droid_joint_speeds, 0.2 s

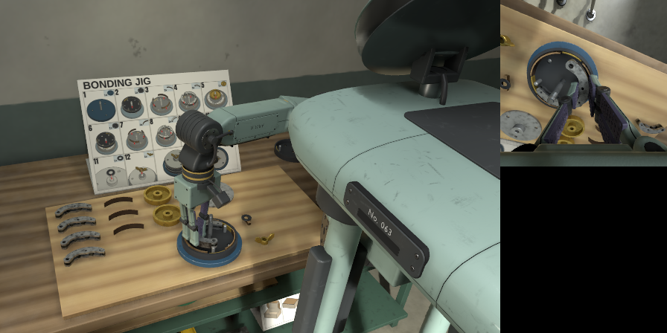R joints 26 98 -73 134 -72 96 -93, 466 220 78, 0 0 -100, -39 92 1, 16. Torso joints 611. Base. Camera -271 462 726, 77 -37 -52, -39 -92 8

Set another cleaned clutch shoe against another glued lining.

[0.00, -0.02, -0.02, 0.01, -0.03, 0.00, -0.08, 1.00, 0.000, 0.000, 0.000, 0.00]
